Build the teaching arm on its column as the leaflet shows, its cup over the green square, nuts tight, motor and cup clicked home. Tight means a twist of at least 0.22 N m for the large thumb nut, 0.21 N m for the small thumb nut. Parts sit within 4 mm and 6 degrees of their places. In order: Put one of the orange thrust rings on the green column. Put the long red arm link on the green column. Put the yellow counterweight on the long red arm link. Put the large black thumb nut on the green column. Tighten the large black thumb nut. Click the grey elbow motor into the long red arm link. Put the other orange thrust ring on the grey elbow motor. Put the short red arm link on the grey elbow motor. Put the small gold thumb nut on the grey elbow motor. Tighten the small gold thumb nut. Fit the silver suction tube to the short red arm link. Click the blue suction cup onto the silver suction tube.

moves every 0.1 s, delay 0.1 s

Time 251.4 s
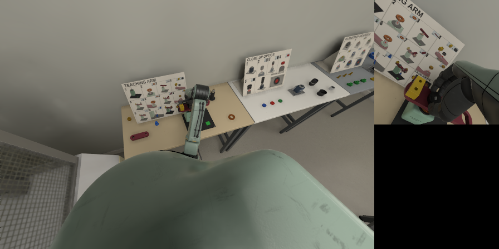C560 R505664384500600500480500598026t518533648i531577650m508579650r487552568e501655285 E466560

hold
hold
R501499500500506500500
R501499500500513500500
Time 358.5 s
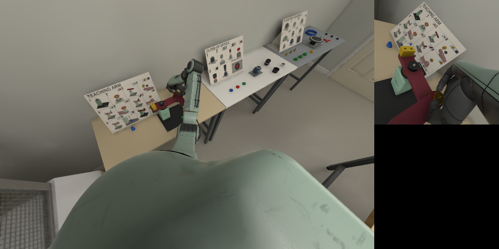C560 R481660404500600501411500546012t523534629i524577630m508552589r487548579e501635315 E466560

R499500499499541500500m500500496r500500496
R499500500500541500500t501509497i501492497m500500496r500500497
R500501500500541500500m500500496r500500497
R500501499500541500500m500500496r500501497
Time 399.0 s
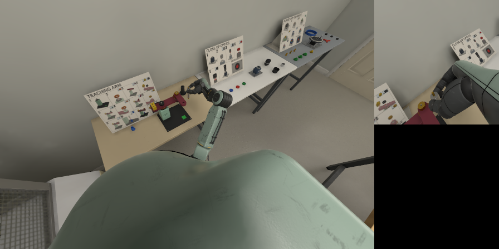C560 R504636389423558528534500594005t520541648i521576650m508554576r487552567e510656281 E466560

R504503481
R501507492
R500503499500498500500
hold
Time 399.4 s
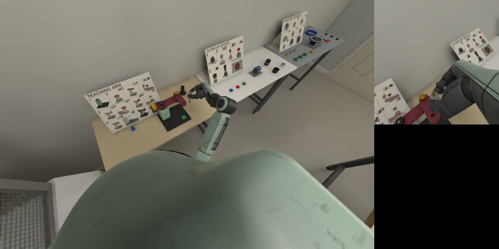C560 R506637381422557526532500595005t520541648i521576650m508554576r487552567e510657275 E466560

R500500500
hold
R491501502
R480502505499500500500
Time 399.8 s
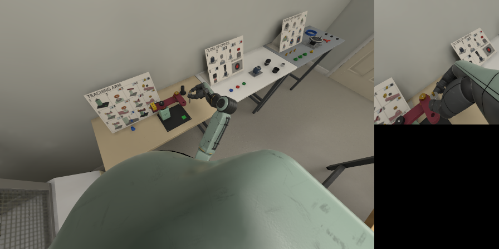C560 R505637382422557525531500595005t520541648i521576650m508554576r487552567e510657276 E466560

R476502506
R478502505
R486501503t503513496i501487496
R495500501
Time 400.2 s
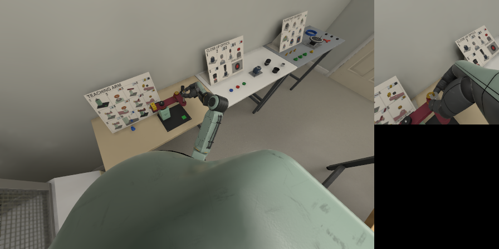C560 R496638384422558525531501595005t520541648i521576650m508554576r487552567e507658275 E466560

hold
hold
R500501500
R500503500
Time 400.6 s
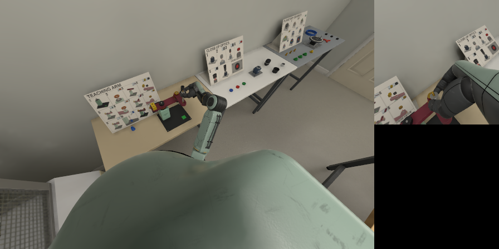C560 R495638384422558525531501595005t521541648i521576650m508554576r487552567e506658275 E466560

R500505500
R500505500
R500505500
R500505499
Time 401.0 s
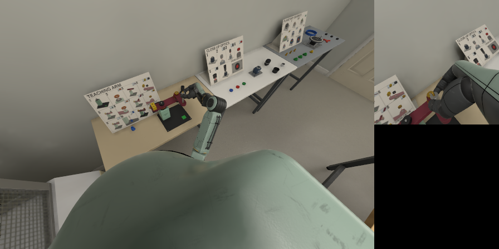C560 R495640384422558525531501595005t521541648i521576650m508554576r487552567e505658275 E466560

R500505499
R500505500
R500506500
R499506500
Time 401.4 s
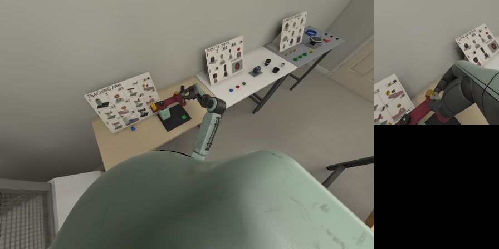C560 R495642384422558525531501595005t521541648i521576650m508554576r487552567e505659273 E466560

R499506500
R500506499
R500505499
R500505500
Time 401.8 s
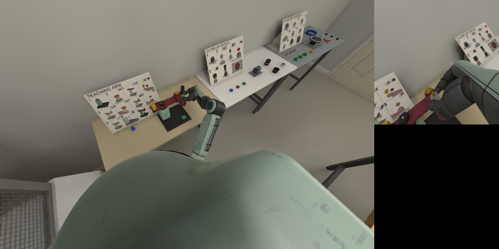C560 R495645384422557525531501595005t520541648i521576650m508554576r487552567e504659272 E466560

R500505500
R500505500
R500505500
R500506500
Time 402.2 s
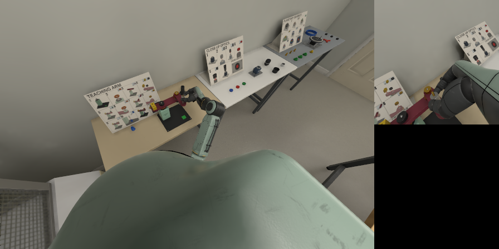C560 R495647384422558525531501595005t520541648i521576650m508554576r487552567e504660271 E466560

R500506499
R500505499
R500505500
R500505500
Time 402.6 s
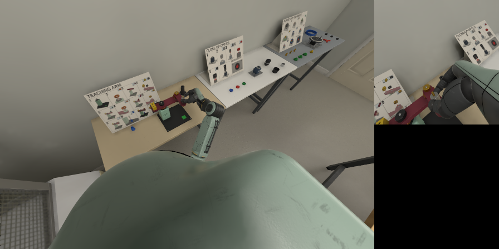C560 R495650384422557525531501595005t520541648i521576650m508554576r487552567e504660270 E466560

R500505500
R500506500
R500506500
R500505500
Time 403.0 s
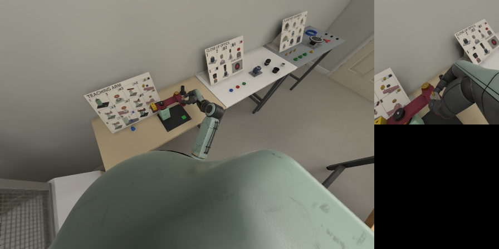C560 R495652384422557525531501595005t520541648i521576650m508554576r487552567e503660269 E466560

R500505500
R500505499
R500505499t501513496i502487496
R500506500
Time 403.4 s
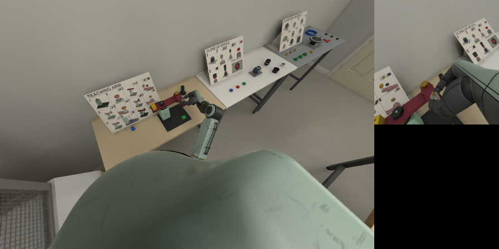C560 R495655384422558525531501595005t521541648i521576650m508554576r487552567e503660268 E466560

R499505500
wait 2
R500501500t501511497i502489497
Rt501505499i501495499
Rt500499500i499500500
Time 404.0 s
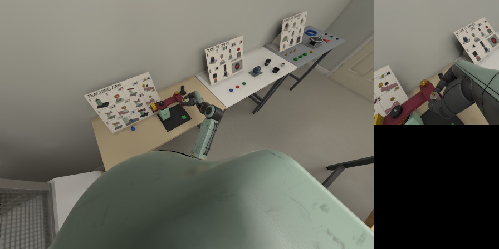C560 R495656384422557525531501595005t520540648i521576650m508554576r487552567e502661267 E466560

Ri500501500
Rt500499500i500501500
hold
Rt500498500i499502500
Rt500493500i499506500m500500502r500499502
Rt500492500i499506500m500499506r500497507
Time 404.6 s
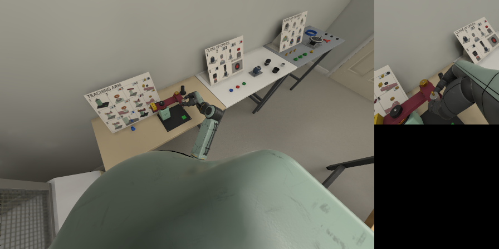C560 R495656384422558525531501595010t520538649i520579650m508554576r487552567e502661267 E466560

Rt499494500i499503500m500496507r500497508
R500499500m500498509r500498508
R505492498i500498500m500499505r500499505
R511484496r500500504
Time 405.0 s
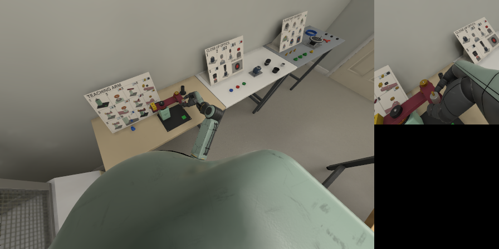C560 R495656384422558525531501595017t520531648i520584650m508551585r487549577e502661267 E466560

R512481496m500500503r500500502
R511483497
R507489498
Rm500501502
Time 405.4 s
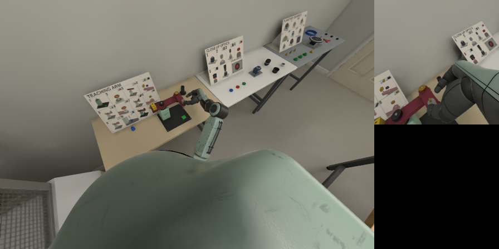C560 R500648382422558525531501595017t519531649i520582650m508551588r487549579e505660270 E466560

hold
hold
R501504487500498500500t500498500i500501500
R501509472500496500500
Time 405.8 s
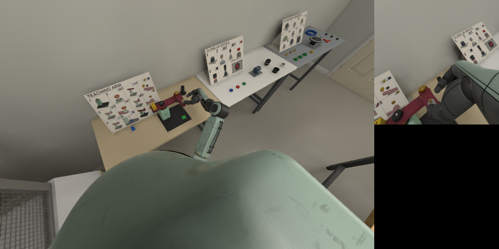C560 R501648382422558525530501595017t520531649i520582650m508552590r487549579e505660270 E466560

R501512460500494501500
R498513455500493501500
R489515456500492501500
R478516460500492501500
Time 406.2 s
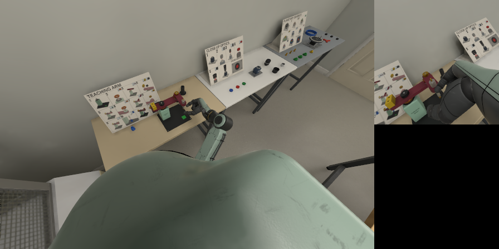C560 R500654364420557518522501597020t519529649i520583650m508552590r487549579e502662260 E466560

R468515467500491500500
R460514474500490500500
R455514481500490501500
R453513486499491502500
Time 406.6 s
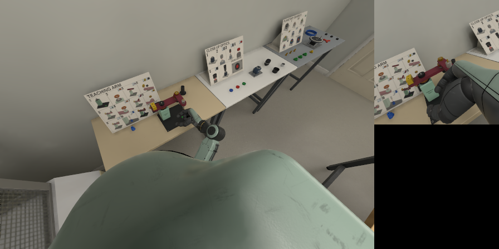C560 R485660350418557508509500600020t519529649i520583650m508552590r487549579e494664246 E466560

R452512488499492501500
R452511490500492501500
R452511490500492501500
R451511491500493501500
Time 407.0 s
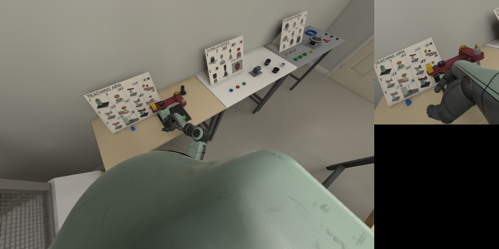C560 R463666344417556496496501600020t519529649i520583650m508552590r487549579e491664238 E466560

R451512493500493501500
R451513496501493501500
R451514500501492501500
R452516504500491501500
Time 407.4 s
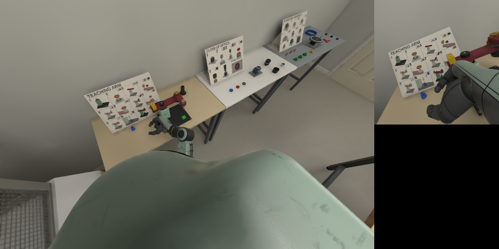C560 R441671341418555487485501599020t519529649i520583650m508552590r487549579e492663235 E466560

R454518512500492501500
R457520519500494501500
R462521528500494501500
R468522534500494501500
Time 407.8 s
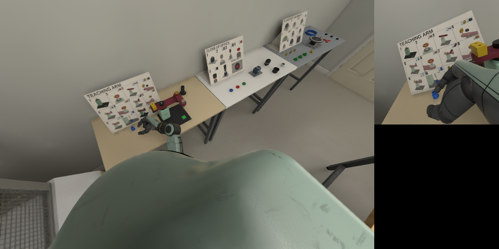C560 R422679346419554476472501596020t519529649i520583650m508552590r487549579e493664245 E466560

R472522537500494501500
R475522536500494500500
R483521526501496500500
R491519514
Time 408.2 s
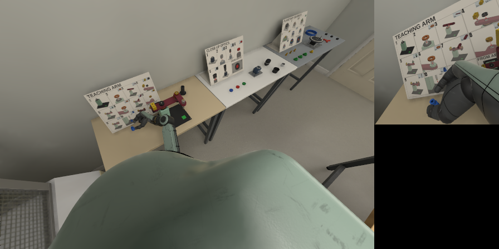C560 R410689361421552468462501593020t519529649i520583650m508552590r487549579e488661266 E466560

R497512505
hold
hold
hold
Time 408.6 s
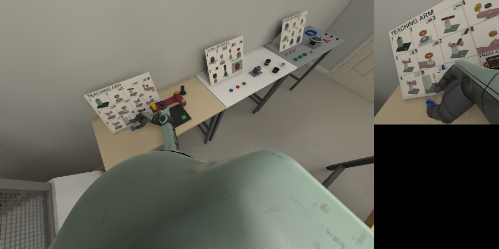C560 R408693363421553468462500593020t519529649i520583650m508552590r487549579e487660271 E466560

R500500501
hold
hold
R500500501
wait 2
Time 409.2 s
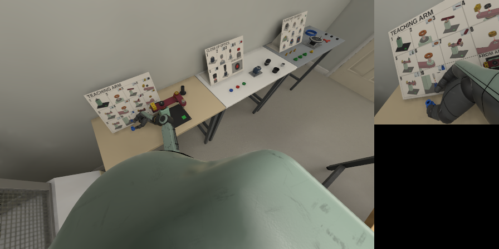C560 R408694363421553468462500593020t519529649i520583650m508552590r487549579e487660271 E466560

hold
R493507496
R485514493
R483516492
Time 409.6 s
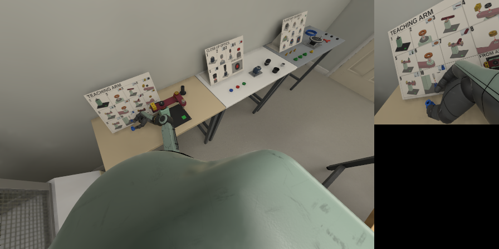C560 R407695363421553468462500593020t519529649i520583650m508552590r487549579e486660271 E466560

R485513494
R491507496
hold
R501500500
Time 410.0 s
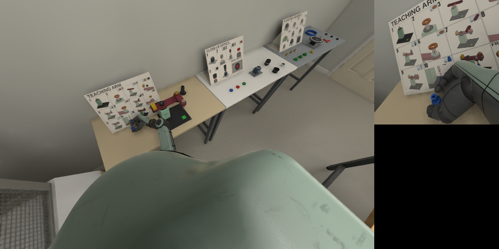C560 R401700360421553468462500593020t519529649i520583650m508552590r487549579e485660270 E466560

Rt500502500i500498500
Rt500505500i500495500
hold
Rt500504500i501495500
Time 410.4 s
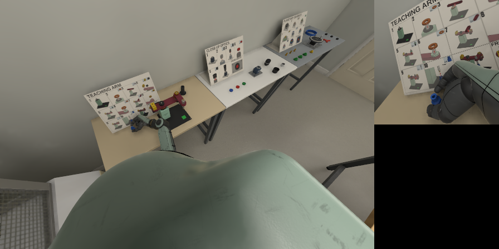C560 R401700360421553468462500593017t519530649i520582650m508552590r487549579e485660270 E466560

Rt500504500i501495500
Ri501495500
Rt500504500i500495500
Rt500504500i500495500
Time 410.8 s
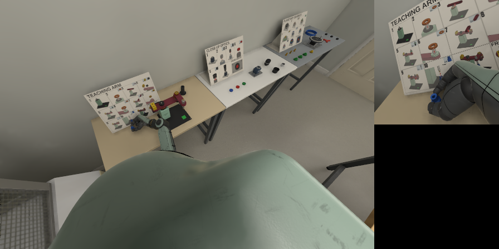C560 R401700360421553468462500593009t520536649i521575650m508552590r487549579e485660270 E466560

Rt500504500i500495500
Rt500502499i500497499
Rt500506498i501494497m500500497r500500498
Rt501510497i502490496m500499496r500500496
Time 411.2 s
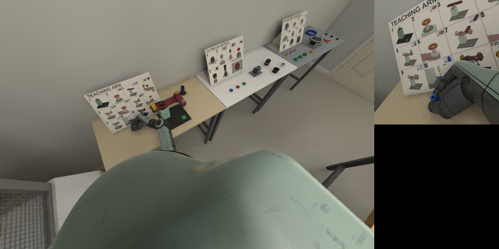C560 R401700360421553468462500593006t520537649i521572651m508552590r487549579e485660270 E466560

hold
Rt500506499i500495499m500500496r500500497
Ri500496499m500500496r500500497
Rm500500496r500500497
